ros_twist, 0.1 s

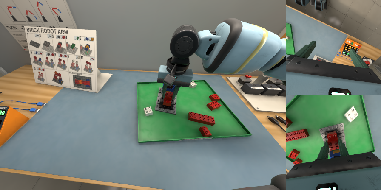R 520 -145 76, 1 0 -100, 34 94 0, 30. L 334 350 319, 0 0 -100, 0 100 0, 110. Base. Head -5 45. Camera 243 -7 366, 70 -6 -71, -9 -100 0

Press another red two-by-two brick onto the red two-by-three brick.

right_twist: {linear: {x: 0.000, y: 0.000, z: 0.000}, angular: {x: 0.02, y: -0.03, z: 0.00}}
right_gripper: {position: 0.001}
left_twist: {linear: {x: 0.000, y: 0.000, z: 0.000}, angular: {x: 0.00, y: 0.00, z: 0.00}}
left_gripper: {position: 0.110}
cmd_vel: {linear: {x: 0.000, y: 0.000}, angular: {z: 0.00}}
head: {pan: 0.00, tilt: 0.00}
